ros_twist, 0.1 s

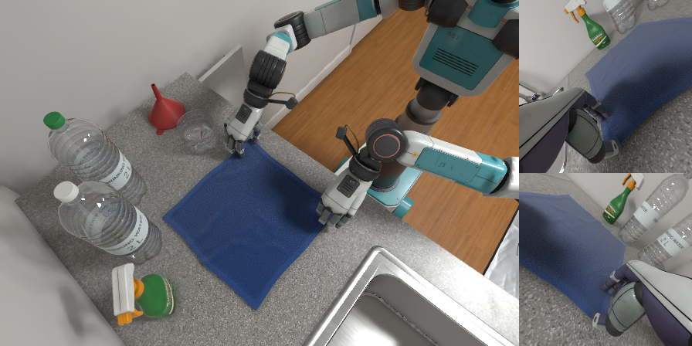R 624 -297 927, 0 0 -100, 100 -3 0, 39, tips 15 20 122, 21 75 123, 4 75 123, -12 76 120, -27 76 107. L 625 -19 930, 0 0 -100, -100 3 0, 40, tips 15 -20 122, 21 -75 123, 4 -75 123, -12 -76 120, -28 -76 107. Camera 922 50 1617, -33 -34 -88, -66 75 -4

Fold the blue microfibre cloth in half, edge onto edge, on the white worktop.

right_twist: {linear: {x: 0.000, y: 0.000, z: 0.000}, angular: {x: 0.00, y: 0.00, z: 0.00}}
right_gripper: {position: 0.040}
right_thumb: {thumb_x: 0.000, thumb_y: 0.000, thumb_z: 0.000}
right_index: {index_x: 0.000, index_y: 0.000, index_z: 0.000}
right_middle: {middle_x: 0.000, middle_y: 0.000, middle_z: 0.000}
right_ring: {ring_x: 0.000, ring_y: 0.000, ring_z: 0.000}
right_little: {little_x: 0.000, little_y: 0.000, little_z: 0.000}
left_twist: {linear: {x: 0.000, y: 0.000, z: -0.020}, angular: {x: 0.00, y: 0.00, z: 0.00}}
left_gripper: {position: 0.040}
left_thumb: {thumb_x: 0.000, thumb_y: 0.000, thumb_z: 0.000}
left_index: {index_x: 0.000, index_y: 0.000, index_z: 0.000}
left_middle: {middle_x: 0.000, middle_y: 0.000, middle_z: 0.000}
left_ring: {ring_x: 0.000, ring_y: 0.000, ring_z: 0.000}
left_little: {little_x: 0.000, little_y: 0.000, little_z: 0.000}
